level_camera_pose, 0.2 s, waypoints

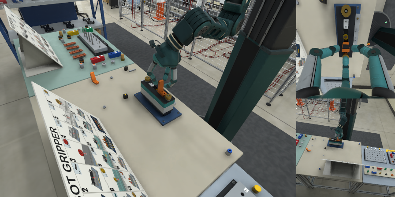R 72 391 521, -4 100 4, 99 4 10, 34, tips 0 -26 152, 23 13 152, -20 11 151. Base. Camera 551, 2 68 73, 100 -4 0
R518598380496600504599504510034t500500500i500500500m500500500 B500500500

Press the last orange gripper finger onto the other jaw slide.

R518594380496600504599504510035m497502501
